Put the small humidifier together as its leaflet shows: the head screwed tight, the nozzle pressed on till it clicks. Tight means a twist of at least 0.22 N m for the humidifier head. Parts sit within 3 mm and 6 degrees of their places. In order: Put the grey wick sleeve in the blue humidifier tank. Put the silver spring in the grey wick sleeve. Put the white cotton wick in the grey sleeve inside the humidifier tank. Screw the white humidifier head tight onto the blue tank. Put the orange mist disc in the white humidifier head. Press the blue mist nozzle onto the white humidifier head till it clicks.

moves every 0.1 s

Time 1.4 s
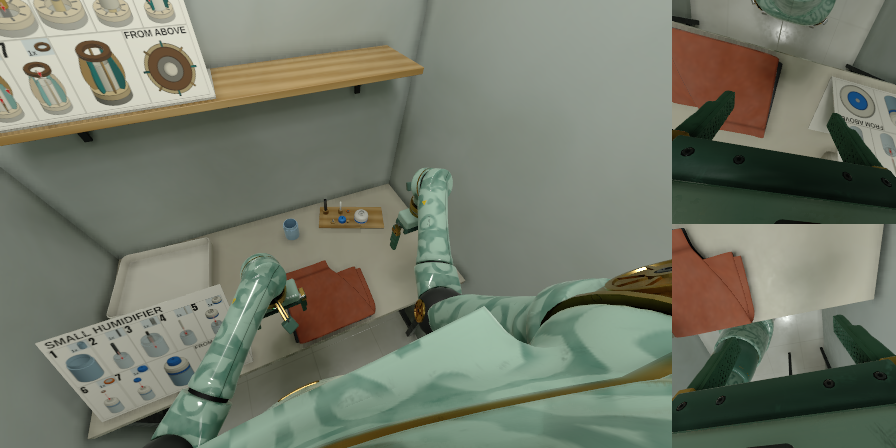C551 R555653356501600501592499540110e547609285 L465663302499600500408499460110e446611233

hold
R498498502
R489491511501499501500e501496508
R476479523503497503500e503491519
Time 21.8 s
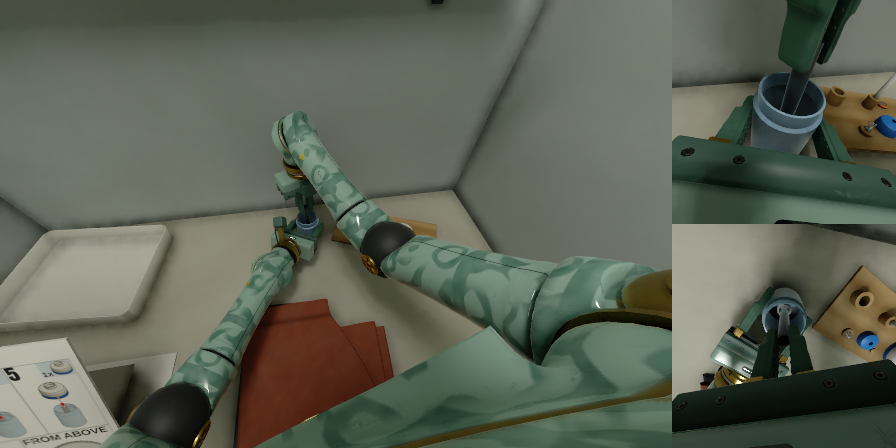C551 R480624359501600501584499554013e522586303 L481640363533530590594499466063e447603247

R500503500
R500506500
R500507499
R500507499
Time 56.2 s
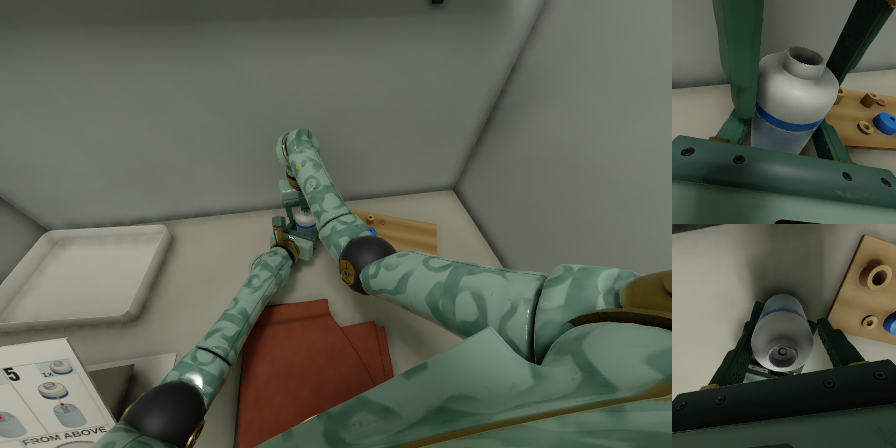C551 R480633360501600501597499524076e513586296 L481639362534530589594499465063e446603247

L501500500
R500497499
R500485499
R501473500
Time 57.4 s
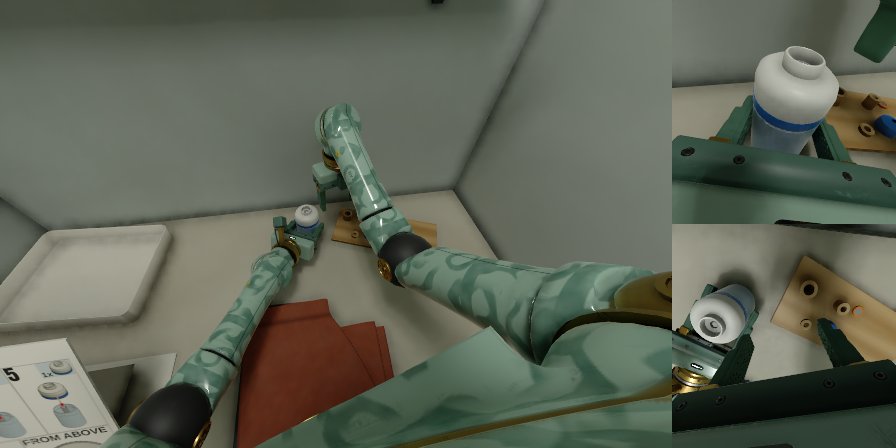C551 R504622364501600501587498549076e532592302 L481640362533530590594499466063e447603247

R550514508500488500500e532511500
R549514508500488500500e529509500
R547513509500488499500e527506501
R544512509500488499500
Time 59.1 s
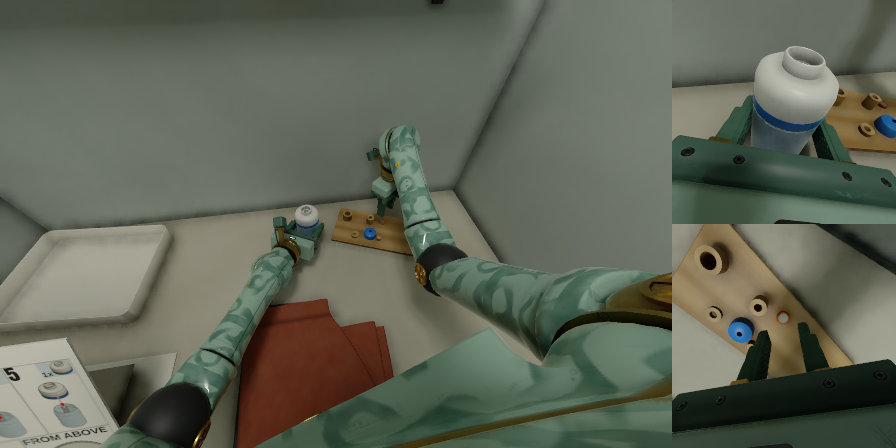C551 R535636370501600501568499573033e547598300 L481640363533530590594499466063e447603247

R499514499
R499521499
R499523499
R500519500
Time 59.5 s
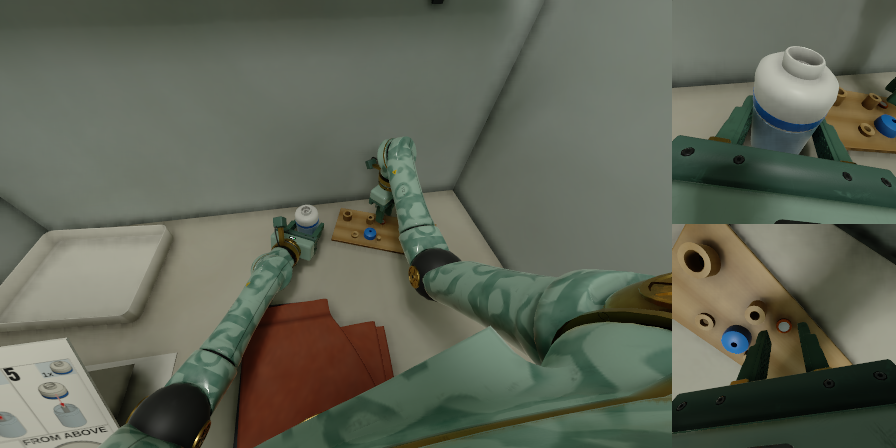C551 R535644369500600501568499573033e544599298 L481640363533530590594499466063e447603247

R500514500
R500508500
R499503499
hold
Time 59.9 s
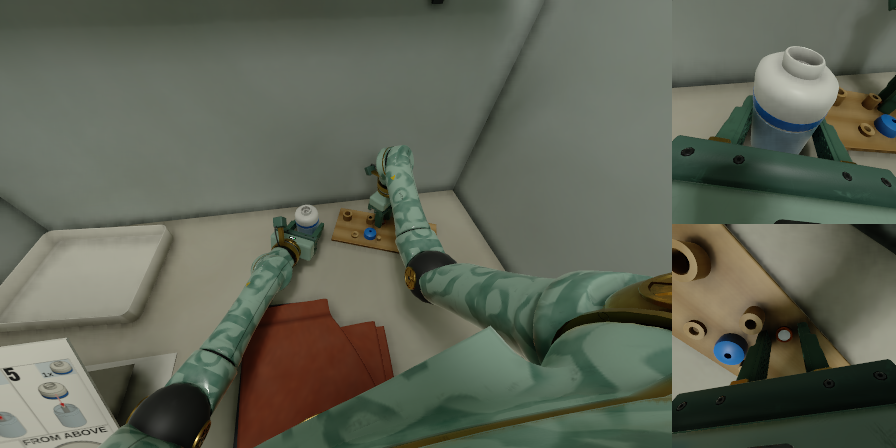C551 R535648369500600501568499573033e542599298 L481640363533530590594499466063e447603247

hold
hold
R500499500500500500467
hold
hold
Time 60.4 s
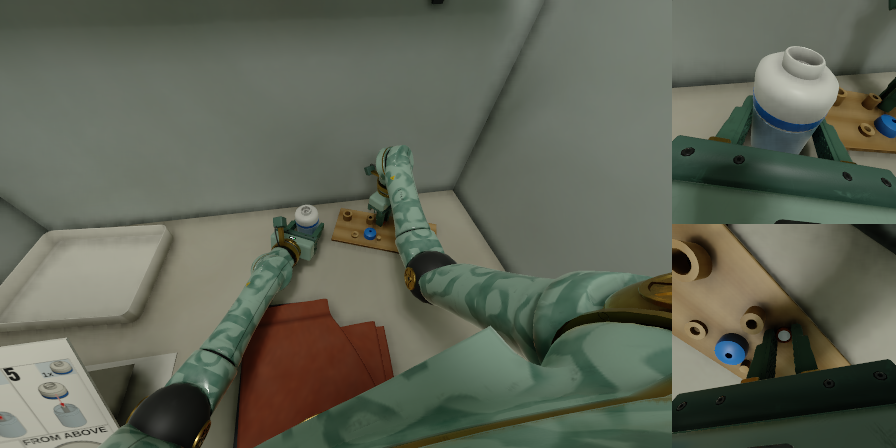C551 R535648369501600501568499573018e542599298 L481640363533530590594499466063e447603247

hold
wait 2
R498490499e505500501
R493479498e505499502
R481476496e498498502
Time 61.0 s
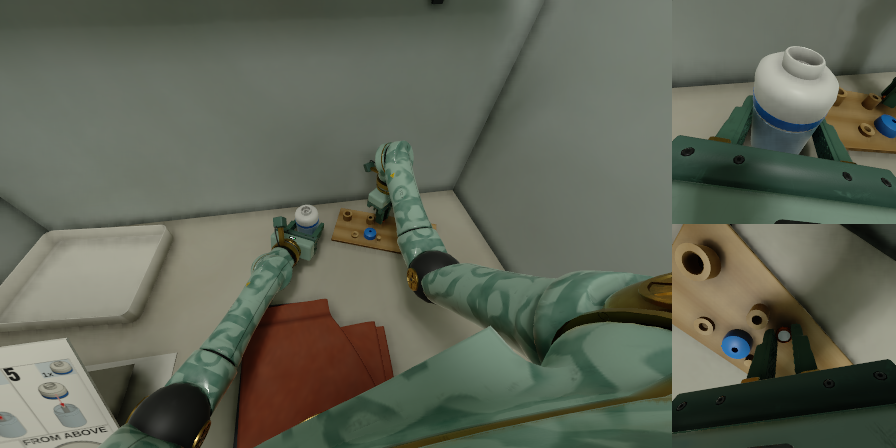C551 R533643369501600502568498573018e544599298 L481640363533530590594499466063e447603247

R469478493e491497502
R462478492e487495502
R458476492e484493504
R457477492e483491505
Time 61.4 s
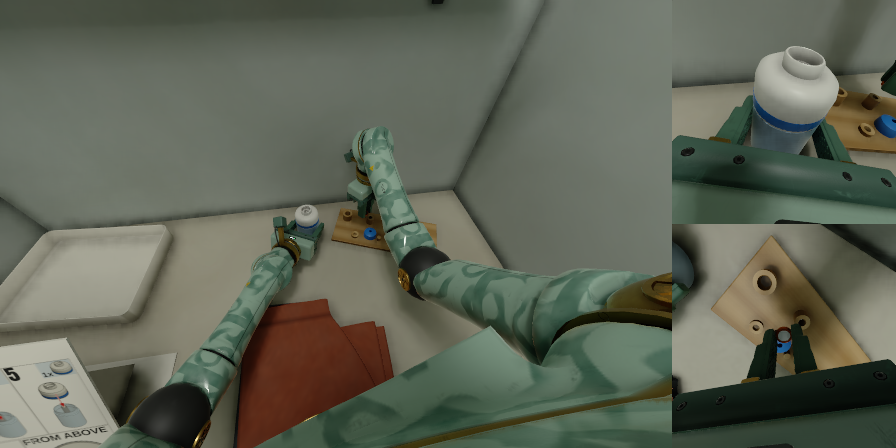C551 R518633366501600502568498573018e538597299 L481640363533530590594499466063e447603247

R457477493e482488506
R457477493e481486506
R457477493e479485506
R458477493e477484506
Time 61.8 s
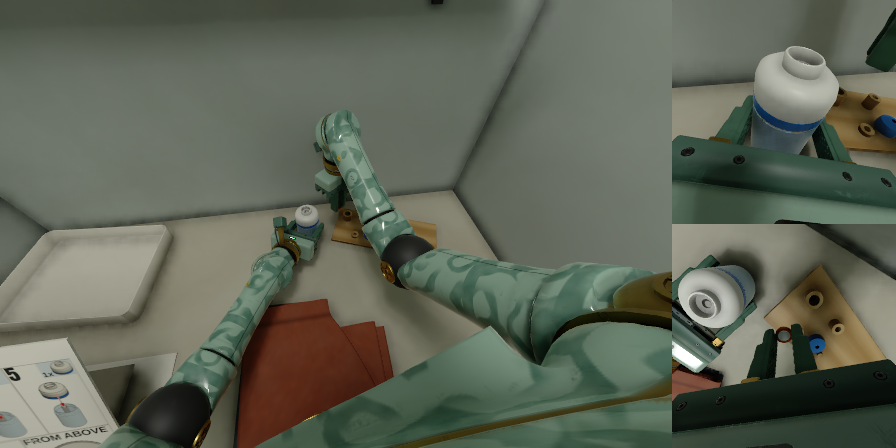C551 R499623363501600502568498573018e530592302 L481640363533530590594499466063e447603247

R458477493e476482505
R462482494e476483502
R470490495e478487498
R480503496e484494494
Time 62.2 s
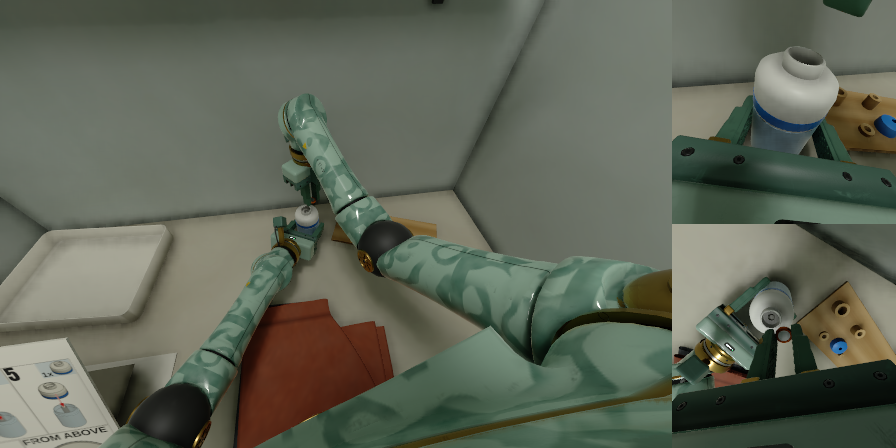C551 R483616360501600501568498573018e519584302 L481640363533530590594499466063e447603247

R489512497
R496514499
R499510499
R501505500
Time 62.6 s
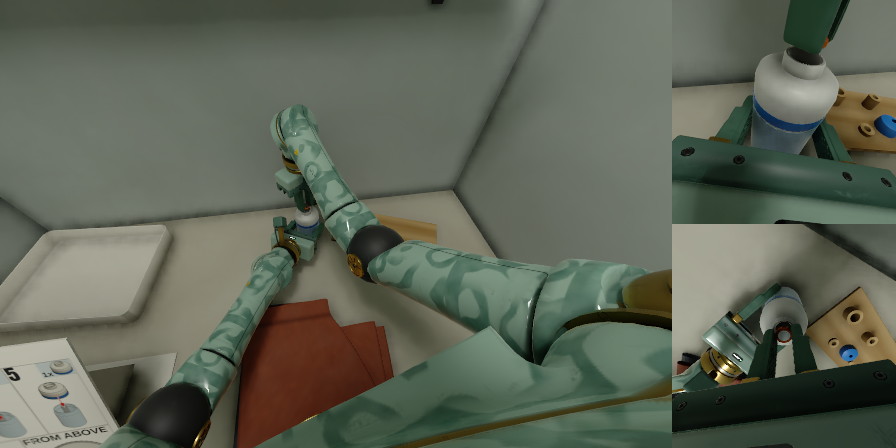C551 R480621359501600501568499573018e516585300 L481640363533530590594499466063e447603247

hold
R500500499
hold
R500501500
